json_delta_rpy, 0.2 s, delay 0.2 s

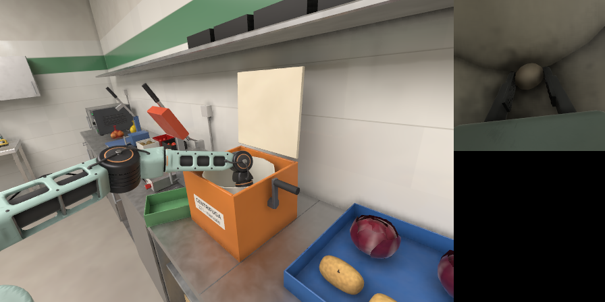R 743 -48 46, -12 -33 -93, 94 -34 0, 43. Camera 324 -502 562, 56 75 -35, 78 -62 -10

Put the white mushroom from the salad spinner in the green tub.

{"arm": {"position": {"x": 3.1, "y": 6.9, "z": 38.9}, "rotation": {"roll": 2.8, "pitch": -2.0, "yaw": 0.0}, "grip": 0.42}}
